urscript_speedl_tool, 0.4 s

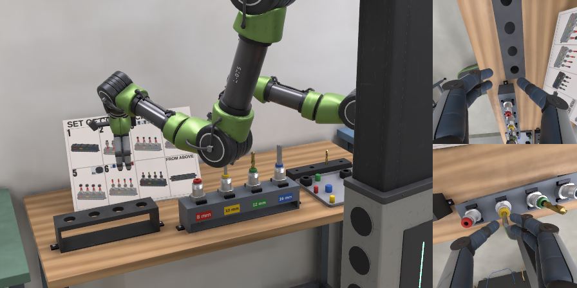R 3 673 1692, 5 100 3, 97 -6 24, 18, tips 0 -18 146, 12 17 146, -12 17 147. L -278 633 1601, 1 100 0, -14 0 99, 41, tips 0 29 145, 12 -28 147, -12 -29 147. Base. Camera 1690, -1 35 94, 100 3 0

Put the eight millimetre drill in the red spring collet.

speedl(in_tool([0.049, 0.087, -0.077, 0.03, -0.01, 0.14]), a=5) # right
rq_move(219) # right
set_thumb([0.000, 0.000, 0.000]) # right
set_index([0.000, 0.000, 0.000]) # right
set_middle([0.000, 0.000, 0.000]) # right
speedl(in_tool([0.000, 0.000, 0.000, 0.00, 0.00, 0.00]), a=5) # left
rq_move(172) # left
set_thumb([0.000, 0.000, 0.000]) # left
set_index([0.000, 0.000, 0.000]) # left
set_middle([0.000, 0.000, 0.000]) # left
set_base([0.000, 0.000, 0.000])
